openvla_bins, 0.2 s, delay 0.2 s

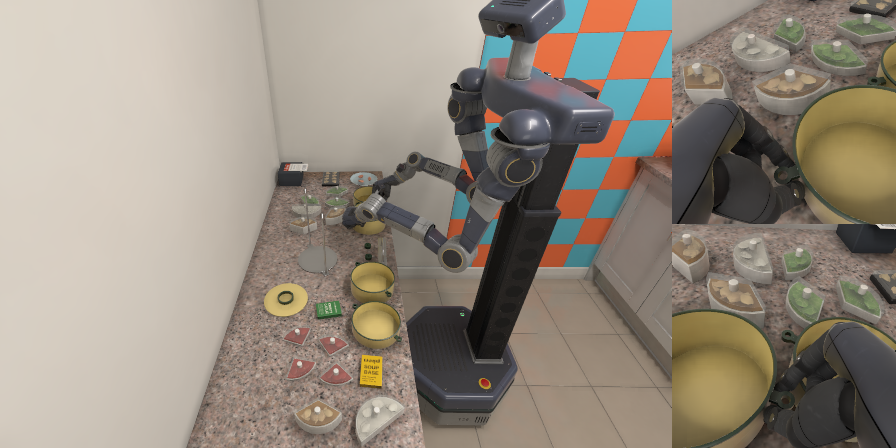R 175 -83 1499, -22 96 20, -85 -29 44, 2, tips 16 34 124, 16 57 126, 7 45 63, -10 43 56, -22 42 51. L 89 -1 1391, 27 48 83, 85 29 -44, 2, tips 16 -34 124, 16 -57 126, 7 -45 62, -10 -43 55, -22 -42 51. Base. Camera 872, -3 -81 -58

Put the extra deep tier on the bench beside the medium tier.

128 128 128 128 128 128 54 128 129 128 128 129 128 128 128 132 128 128 131 128 128 131 128 128 128 128 128 128 52 128 126 128 128 128 128 128 128 131 128 128 131 129 128 130 128 128 128
